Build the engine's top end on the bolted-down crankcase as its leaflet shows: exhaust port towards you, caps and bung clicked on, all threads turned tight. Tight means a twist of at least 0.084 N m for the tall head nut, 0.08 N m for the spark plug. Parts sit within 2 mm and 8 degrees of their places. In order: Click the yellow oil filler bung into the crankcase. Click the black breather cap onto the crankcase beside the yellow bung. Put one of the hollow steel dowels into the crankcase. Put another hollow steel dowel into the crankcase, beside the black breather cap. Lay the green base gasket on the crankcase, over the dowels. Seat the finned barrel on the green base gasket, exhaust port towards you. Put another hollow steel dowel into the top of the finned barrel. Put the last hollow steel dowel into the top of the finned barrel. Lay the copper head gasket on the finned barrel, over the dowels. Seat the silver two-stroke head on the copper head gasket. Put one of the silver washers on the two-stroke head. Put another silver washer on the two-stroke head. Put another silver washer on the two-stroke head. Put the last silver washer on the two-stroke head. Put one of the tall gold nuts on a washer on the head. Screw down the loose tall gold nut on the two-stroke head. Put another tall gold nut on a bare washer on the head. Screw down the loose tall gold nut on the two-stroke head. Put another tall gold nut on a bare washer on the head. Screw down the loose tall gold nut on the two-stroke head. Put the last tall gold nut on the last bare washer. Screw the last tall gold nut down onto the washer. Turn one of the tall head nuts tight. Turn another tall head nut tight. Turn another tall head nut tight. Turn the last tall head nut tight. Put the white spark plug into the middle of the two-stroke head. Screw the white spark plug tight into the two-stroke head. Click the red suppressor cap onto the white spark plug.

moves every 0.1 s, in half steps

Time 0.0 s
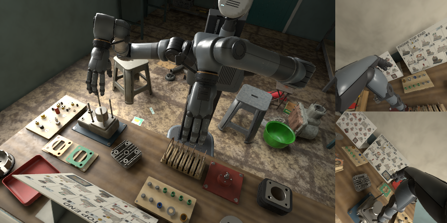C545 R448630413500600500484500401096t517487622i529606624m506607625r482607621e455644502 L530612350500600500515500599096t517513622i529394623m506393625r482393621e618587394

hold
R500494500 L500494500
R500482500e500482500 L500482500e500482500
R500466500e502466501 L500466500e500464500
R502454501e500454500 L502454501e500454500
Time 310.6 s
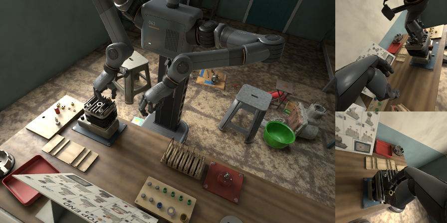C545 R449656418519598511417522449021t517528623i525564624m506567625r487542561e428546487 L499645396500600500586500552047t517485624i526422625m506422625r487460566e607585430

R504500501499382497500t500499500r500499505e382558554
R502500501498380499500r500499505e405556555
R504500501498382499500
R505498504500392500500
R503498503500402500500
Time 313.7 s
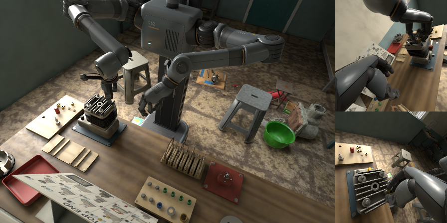C545 R448655418506598479476522595013t517531623i525561625m506561625r487541566e410583477 L499645395500600500586500552047t517485624i526422625m506422625r487460566e607585430

R500500500498554499500t500503500i500495500m500499499
R502500501498594499500t500506500i500501500m500500499e489498511
R503500499501614498500t500506500
R503500499501618498500t500505500e476496527
R502500501501618498500t500502500i500498500
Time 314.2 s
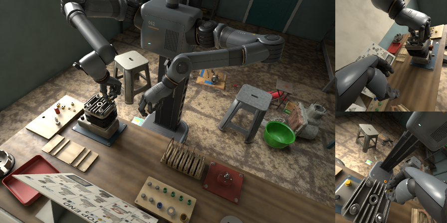C545 R447655419487598483562522575007t517537624i525561625m506561625r487541566e406583482 L499645395500600500586500552047t517485624i526422625m506422625r487460566e607585430

R504500501501616498500t501508497i500494498m500496498r500500499e470486544
R504500500501618498500t502515494i499491497m500492497r500500497
R503500497500616500500t503520492i499489496m500490496e476470551
R503498497500616500500r500500497
R503498497498614499500r500500497e486460551
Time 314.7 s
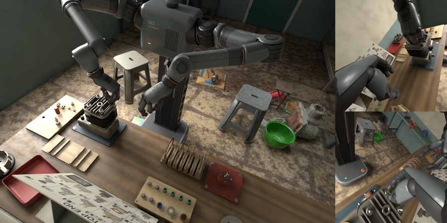C545 R447655419480598504595521478004t517538624i525559624m506558624r487541563e400577494 L499645396500600500586500552047t517485624i526422625m506422625r487460566e607585430

R503498497499606497500
R501498496499598497500r500500497e510448530
R502498494500592500500
R502498494500586500500r500501497e522450511
R502498494501584498500
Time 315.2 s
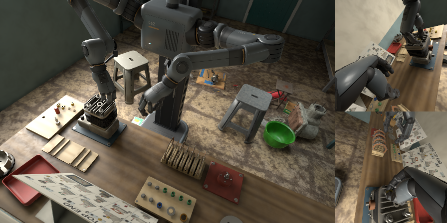C545 R448655419491598517544519413004t517538624i525558624m506558624r487541559e402564502 L499645396500600500586500552047t517485624i526422625m506422625r487460566e607585430

R501498496501588498500e499498504
R502498494500592500500t502520492m500493497r500501498e478536500
R502498494500598500500
R502498494500606500500
R500498494500614500500
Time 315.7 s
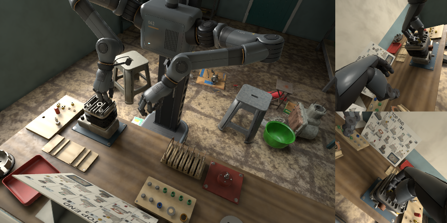C545 R448655419510598518457521412004t517537624i525558624m506558624r486542556e401566499 L498645396500600500586500552047t517485624i526422625m506422625r487460566e607585430

R500498494500618500500e533492449
R500498496500618500500
R500498496503618499500e544492444
R500498496503616499500
R500498496502618501500e547494452
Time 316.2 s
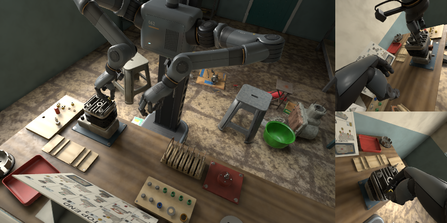C545 R449655419522597501403522489004t517538624i525558624m506558624r486542556e411565485 L499645396500600500586500552047t517485624i526422625m506422625r487460566e607585430

R499498497500606500500
R501498496500578500500e527498474
R501500496501554498500e542474482
R501502498501544498500e588430485
R501500498500544500500e617418486
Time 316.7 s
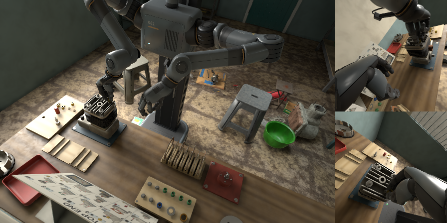C545 R449655418519597487419523554004t517538624i525558624m506558624r486542556e425557479 L498645396500600500586500552047t517485624i526422625m506422625r487460566e607585430

R501498498500542500500e608440487
R499498497500526500500e563472493
hold
hold
hold
